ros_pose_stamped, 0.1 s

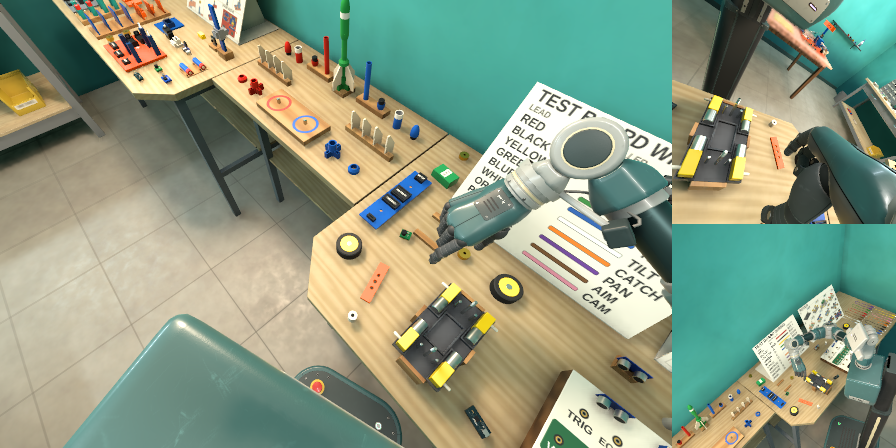R 407 -46 904, 2 2 -100, -72 70 0, 49, tips 15 3 124, 15 90 125, 6 43 74, -10 40 66, -22 39 60. Base. Head 28 58. Camera 113 29 1354, 46 25 -85, 48 -88 0
pose: {position: {x: 0.4069, y: -0.0459, z: 0.9035}, orientation: {x: -0.390, y: 0.921, z: 0.005, w: 0.014}}
gripper: {position: 0.0486}
thumb: {thumb_x: 0.0151, thumb_y: 0.0034, thumb_z: 0.1244}
index: {index_x: 0.0151, index_y: 0.0905, index_z: 0.1252}
middle: {middle_x: 0.0061, middle_y: 0.0435, middle_z: 0.0742}
ring: {ring_x: -0.0097, ring_y: 0.0400, ring_z: 0.0659}
little: {little_x: -0.0217, little_y: 0.0388, little_z: 0.0598}
base: {forward: 0.0000, left: 0.0000, turn_left: 0.000}
head: {pan: 0.496, tilt: 1.017}

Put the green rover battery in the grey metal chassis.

pose: {position: {x: 0.4474, y: -0.0292, z: 0.9218}, orientation: {x: -0.230, y: 0.973, z: 0.007, w: 0.028}}
gripper: {position: 0.0485}
thumb: {thumb_x: 0.0151, thumb_y: 0.0028, thumb_z: 0.1244}
index: {index_x: 0.0152, index_y: 0.0910, index_z: 0.1252}
middle: {middle_x: 0.0061, middle_y: 0.0437, middle_z: 0.0743}
ring: {ring_x: -0.0098, ring_y: 0.0399, ring_z: 0.0662}
little: {little_x: -0.0215, little_y: 0.0387, little_z: 0.0598}
